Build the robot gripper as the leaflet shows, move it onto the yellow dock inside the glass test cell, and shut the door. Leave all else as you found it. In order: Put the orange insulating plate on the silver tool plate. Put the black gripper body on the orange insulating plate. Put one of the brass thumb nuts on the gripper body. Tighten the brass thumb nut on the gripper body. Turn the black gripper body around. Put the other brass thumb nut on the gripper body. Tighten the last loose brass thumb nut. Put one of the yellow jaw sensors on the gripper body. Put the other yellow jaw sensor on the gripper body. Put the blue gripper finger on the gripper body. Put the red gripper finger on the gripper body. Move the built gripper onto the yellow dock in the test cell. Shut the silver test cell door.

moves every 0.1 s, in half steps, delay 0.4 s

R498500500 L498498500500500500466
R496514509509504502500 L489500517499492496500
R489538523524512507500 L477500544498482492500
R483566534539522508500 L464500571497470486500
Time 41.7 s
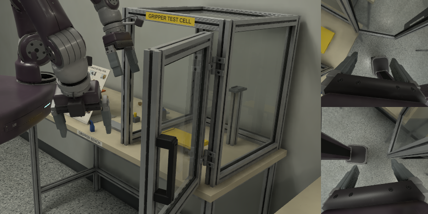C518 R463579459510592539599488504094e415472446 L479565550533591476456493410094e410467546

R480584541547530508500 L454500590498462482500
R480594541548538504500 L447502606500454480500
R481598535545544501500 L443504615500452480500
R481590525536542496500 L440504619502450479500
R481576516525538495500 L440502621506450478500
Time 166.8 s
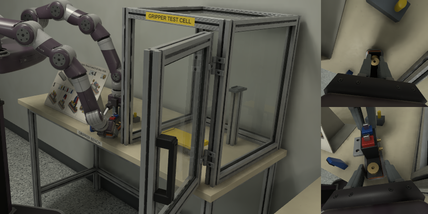C518 R450667667519562576597500476058e406570626 L456660693500600500580500440022e420545704

hold
L500498502500500500510
L500498502500500500506
hold
hold
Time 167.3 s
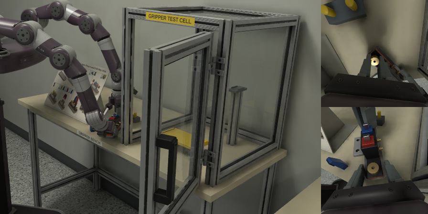C518 R450667667519562576597500475058e406570626 L456661693500600500538500408022e420545704

L496496501
L496484501
L498474500500492500500
L500476500502452500500
L498488500502408500500
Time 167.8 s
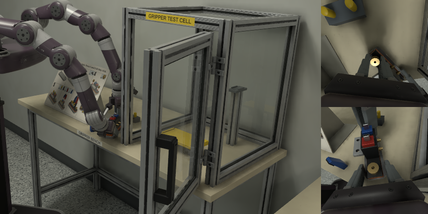C518 R450667666520562576597500475058e406569626 L457661693499600500538500408028e420545704

L498494500500386500500
L498498500500382500500
L498498502500382500500
L498498500502382500500
L498498500502382500500
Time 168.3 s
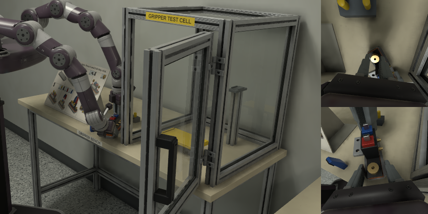C518 R450667666520562576597500475058e406569626 L457657693500600500574500433028e420541704

L498498500500382498500
L498498500500380498500
L496498501500382500500
L498498500500382500500
L498498500500382500500
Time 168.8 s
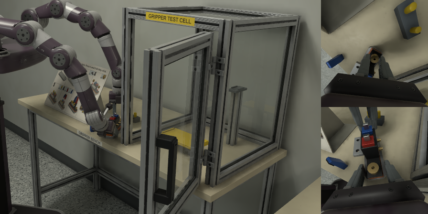C518 R450667666520562576597500475058e406569626 L457657693499600500595501532028e420541704

L498498500500380500500
L498498500502382500500
L498498500502382500500
L498498500500380498500
L498498500500382498500
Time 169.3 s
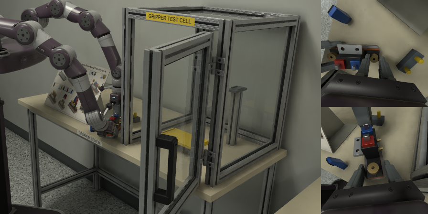C518 R450667666520562576597500475058e406569626 L457657693500600499517501598028e420541704

L498498502500382498500
L498498500500382500500
L498498500500382500500
L498500500502382500500
L498504500502388498500
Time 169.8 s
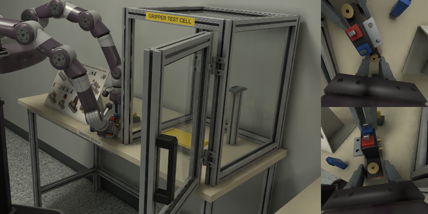C518 R450667666520562576597500475058e406569626 L457657693500600500422500562028e419541704

L498512500500428498500
L496520501
L498516502500496500500
L498508500500500500472
hold
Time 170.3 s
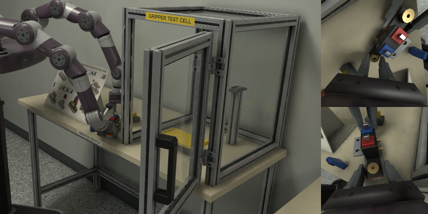C518 R450667666520562576597500475058e406569626 L457657693500600500406500466028e419542704

hold
hold
L498498500500508500500
L498498500500548500500
L498498500500592500500
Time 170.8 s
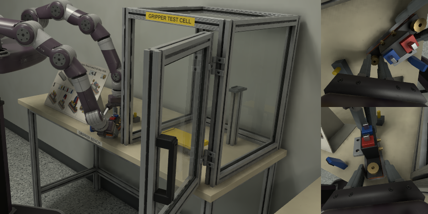C518 R450667666520562576597500475058e406569626 L457660693500600500408500461022e420545704

L498498500500614500500
L496498501500618500500
L496498501498618500500
L496498501498618502500
L498498500500618502500
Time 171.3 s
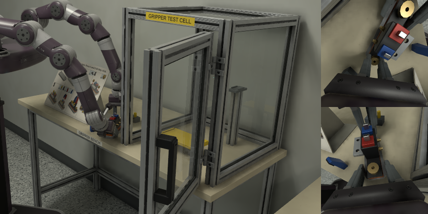C518 R450667666520562576597500475058e406569626 L457661693500600500401500514022e420545704

L496498501500618500500
L496498501500620502500
L496498501500620502500
L498498500500618502500
L498498502500618502500
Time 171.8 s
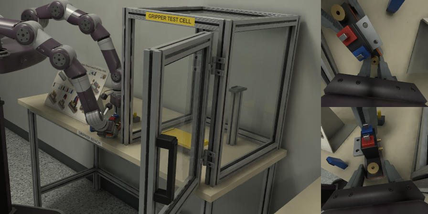C518 R450667666519562576597500476058e406570626 L457661693501600500465501594022e420544704

L497498503500620502500
L497498503500620502500
L497498503500620502500
L498498502500618502500
L498498502500618502500
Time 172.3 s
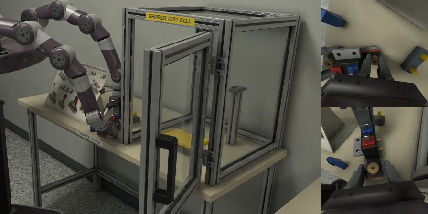C518 R450667666519562576597500476058e406570626 L457661693500600499565500576022e420545704

L499498504500618502500
L499498504500620502500
L499498504500620502500
L498498502500618500500
L498498502500610500500
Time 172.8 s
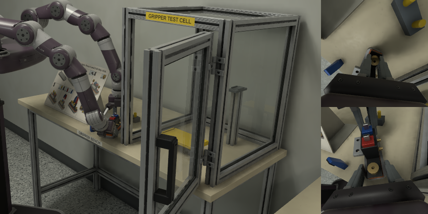C518 R450667666519562576597500476058e406570626 L456661693500600500598500479022e420545704

L498498502500572502500
hold
hold
hold
L500498502500500500510
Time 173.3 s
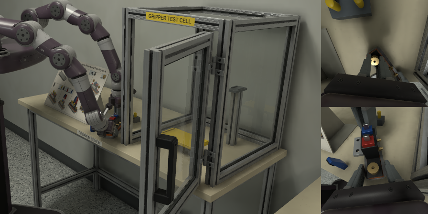C518 R450667667519562576597500475058e406570626 L456661693500600500540500408022e420545704

L500498502500500500506
hold
hold
L496492501
L496480501
L498476500502474500500
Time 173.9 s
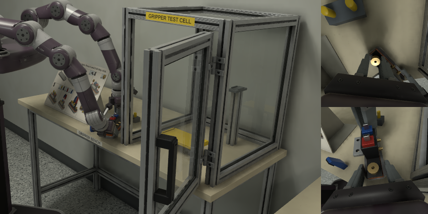C518 R450667666520562576597500475058e406570626 L457661693500600500538500407028e420545704

L498480500502428500500
L496490501500394500500
L498496500500382500500
L498498500500382500500
L498498500500382500500
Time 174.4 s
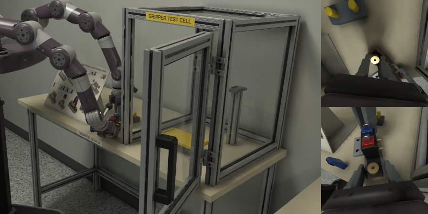C518 R450667666520562576597500475058e406570626 L457657693500600501550501413028e420541704

L498498500502380500500
L498498500502380500500
L498498500500382498500
L498498502500382498500
L498498500500382500500
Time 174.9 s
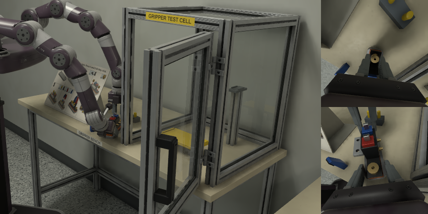C518 R450667666520562576597500475058e406569626 L456657693499600500600501500028e420541704

L498498500500382500500
L498498500500380500500
L498498500500382500500
L498498500500382500500
L498498500502382500500
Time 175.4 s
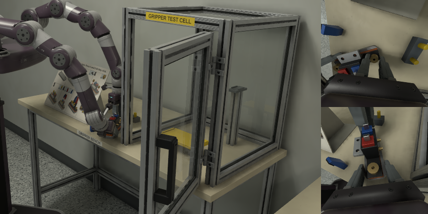C518 R450667666520562576597500475058e406569626 L457657693500600500547500588028e419541704

L498498500502380498500
L498498500500382498500
L498498500500382498500
L498498502500382500500
L498500500500380500500
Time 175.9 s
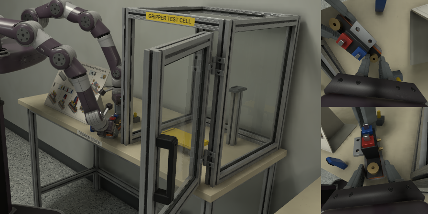C518 R450667666520562576597500475058e406569626 L457657693500600500445500584028e419541704

L498502500500382500500
L498508500502408498500
L498516500502452498500
L498518500
L498510500
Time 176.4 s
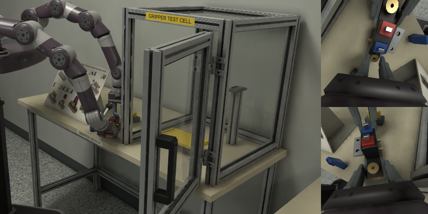C518 R450667666520562576597500475058e406569626 L457657693500600500400500492028e419542704

L498502500500500500472
hold
hold
hold
L498500500500526500500
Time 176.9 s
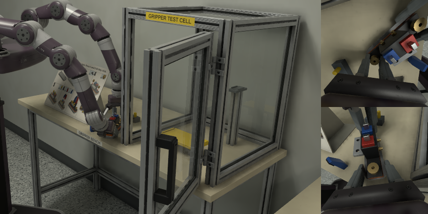C518 R450667666520562576597500475058e406569626 L457661693500600501408501462028e420545704

L498500500498572500500
L498500500498606500500
L498500500498618500500
L496500501498620502500
L496500501498618502500
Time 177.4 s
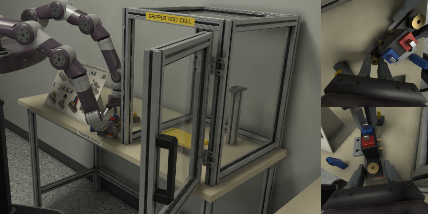C518 R450667666520562576597500475058e406570626 L457661693500600501402501483022e420545704

L496500501500618502500
L496500501500618502500
L494500501500620502500
L494500501500618502500
L495500503500618502500
